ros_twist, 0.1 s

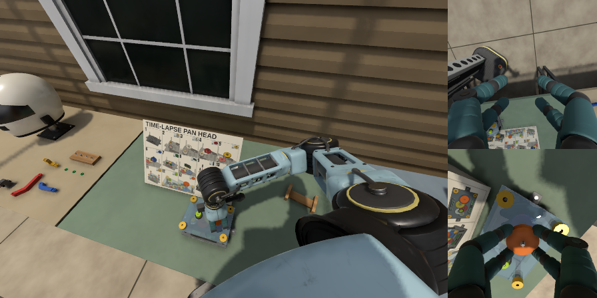R 302 -115 104, -1 0 -100, -96 26 1, 25, tips 20 -20 130, 19 21 130, -19 21 130, -19 -20 130. L 236 472 371, 0 0 -100, 82 57 0, 40, tips 19 28 131, 19 -28 131, -19 -28 131, -19 27 131. Base. Head -30 48. Camera 120 -38 676, 58 -34 -74, -50 -87 0

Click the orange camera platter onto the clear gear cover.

right_twist: {linear: {x: 0.000, y: 0.000, z: 0.000}, angular: {x: 0.00, y: 0.00, z: 0.00}}
right_gripper: {position: 0.009}
right_thumb: {thumb_x: 0.000, thumb_y: 0.000, thumb_z: 0.000}
right_index: {index_x: 0.000, index_y: 0.000, index_z: 0.000}
right_middle: {middle_x: 0.000, middle_y: 0.000, middle_z: 0.000}
right_ring: {ring_x: 0.000, ring_y: 0.000, ring_z: 0.000}
left_twist: {linear: {x: 0.000, y: 0.000, z: 0.000}, angular: {x: 0.00, y: 0.00, z: 0.00}}
left_gripper: {position: 0.040}
left_thumb: {thumb_x: 0.000, thumb_y: 0.000, thumb_z: 0.000}
left_index: {index_x: 0.000, index_y: 0.000, index_z: 0.000}
left_middle: {middle_x: 0.000, middle_y: 0.000, middle_z: 0.000}
left_ring: {ring_x: 0.000, ring_y: 0.000, ring_z: 0.000}
cmd_vel: {linear: {x: 0.000, y: 0.000}, angular: {z: 0.00}}
head: {pan: 0.00, tilt: 0.00}
